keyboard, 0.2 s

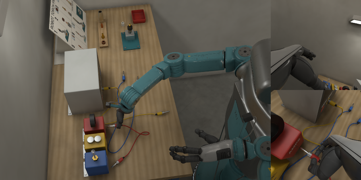R -113 1202 672, -21 79 -57, -9 57 82, 2, tips 19 34 106, 18 57 108, 7 45 63. L 132 812 403, -66 47 58, 73 22 65, 96, tips 15 12 123, 21 -106 124, 4 -106 125. Base. Camera 1244, -2 80 59, 100 3 0

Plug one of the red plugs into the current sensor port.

R> a4 s1 q2 j2 x2
